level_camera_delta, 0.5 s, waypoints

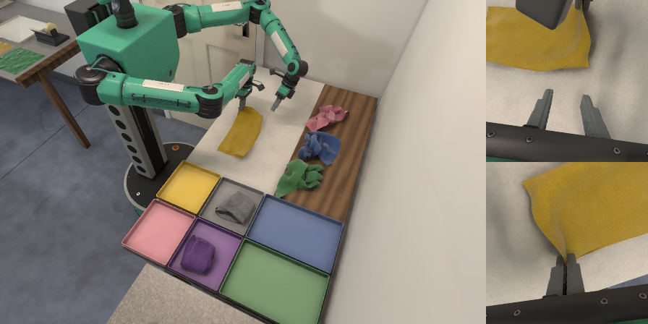R -5 969 1096, -10 97 -22, -39 -24 -89, 2. L 152 915 1047, -40 90 -17, 37 33 87, 39. Base. Camera 1013, 0 79 61, 100 0 0

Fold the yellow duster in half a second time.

R500500500500500500499 L469527534493485514497 B500500500
